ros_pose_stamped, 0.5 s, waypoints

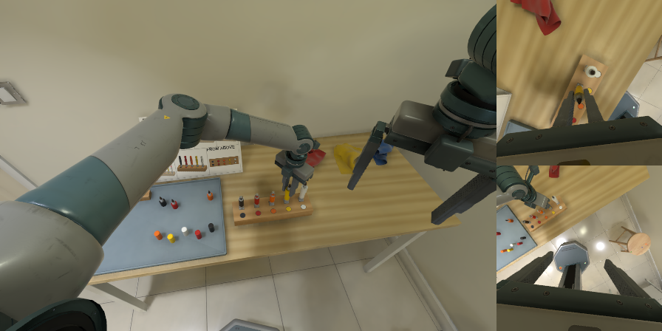R 394 -201 488, -1 0 -100, -34 -94 0, 128. L 639 -48 128, 1 -1 -100, -60 -80 0, 24. Base. Camera 135 12 815, 65 13 -75, 19 -98 0
right_pose: {position: {x: 0.3939, y: -0.2013, z: 0.4880}, orientation: {x: 0.985, y: -0.174, z: -0.003, w: 0.001}}
right_gripper: {position: 0.1280}
left_pose: {position: {x: 0.6391, y: -0.0483, z: 0.1284}, orientation: {x: 0.950, y: -0.314, z: 0.008, w: 0.005}}
left_gripper: {position: 0.0236}
base: {forward: 0.0000, left: 0.0000, turn_left: 0.000}

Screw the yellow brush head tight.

right_pose: {position: {x: 0.3938, y: -0.2013, z: 0.4879}, orientation: {x: 0.985, y: -0.174, z: -0.002, w: 0.002}}
left_pose: {position: {x: 0.6378, y: -0.0460, z: 0.1274}, orientation: {x: 0.901, y: -0.435, z: -0.002, w: 0.001}}
left_gripper: {position: 0.0000}
